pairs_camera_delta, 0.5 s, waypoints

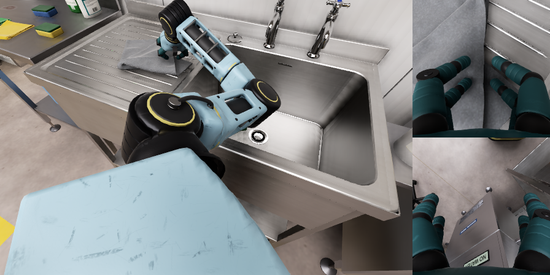R 427 301 109, 0 60 80, -34 -75 56, 112, tips 19 -66 131, 19 66 131, -19 66 131, -19 -66 131. L -129 -324 695, -22 -5 97, 97 -10 22, 28, tips 19 22 131, 19 -22 131, -19 -22 132, -19 22 131. Camera 1301, 0 -60 -80

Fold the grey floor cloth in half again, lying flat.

R: position x=+0 y=-1 z=+0 rotation rx=-0.1 ry=+0.1 rz=+0.0 index index_x=+0 index_y=+0 index_z=+0 middle middle_x=+0 middle_y=+0 middle_z=+0 ring ring_x=+0 ring_y=+0 ring_z=+0 | L: position x=-6 y=+1 z=+0 rotation rx=+0.1 ry=-0.3 rz=+0.2 grip=-13 thumb thumb_x=+0 thumb_y=-7 thumb_z=+0 index index_x=+0 index_y=+7 index_z=+0 middle middle_x=+0 middle_y=+9 middle_z=-1 ring ring_x=+0 ring_y=-5 ring_z=+0
